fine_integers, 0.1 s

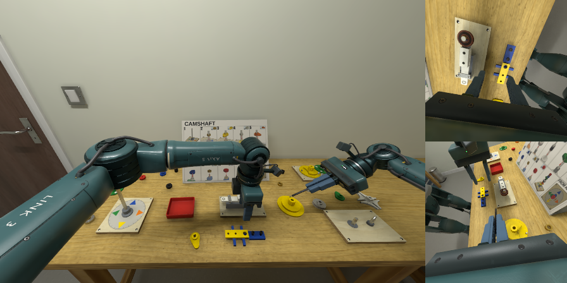R 460 -330 964, -1 82 -58, 100 0 -1, 4. L 420 -105 919, 0 0 -100, -100 0 0, 48. Base. Camera 121 -1 1312, 89 -1 -46, -1 -100 0
46016,-32975,96432,-16430,-16436,-8464,438,41964,-10540,91907,22238,-22169,-24,4831,0,0,0

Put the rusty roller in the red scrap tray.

46018,-32991,96435,-16424,-16432,-8469,45,43940,-12364,92607,22247,-22179,-9,4831,-24,3,0
